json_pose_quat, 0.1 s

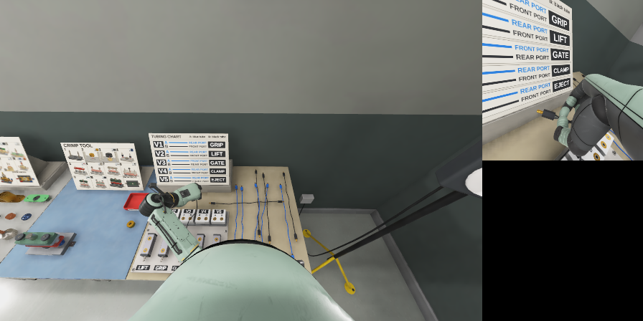R 542 248 134, 32 2 -95, 51 -85 15, 0, tips 23 46 129, 25 61 131, 8 54 76, -13 52 68. Base. Head 0 49. Camera 108 0 903, 66 0 -75, 0 -100 0
{"arm": {"position": [0.542, 0.248, 0.134], "rotation": [0.034, 0.948, 0.276, 0.158], "gripper": 0.000, "thumb": [0.023, 0.046, 0.129], "index": [0.025, 0.061, 0.131], "middle": [0.008, 0.054, 0.076], "ring": [-0.013, 0.052, 0.068]}, "base": [0.000, 0.000, 0.000], "head": [0.001, 0.851]}

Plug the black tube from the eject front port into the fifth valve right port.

{"arm": {"position": [0.537, 0.238, 0.152], "rotation": [0.068, 0.929, 0.337, 0.138], "thumb": [0.026, 0.069, 0.114], "index": [0.030, 0.040, 0.114], "middle": [0.008, 0.053, 0.076]}}
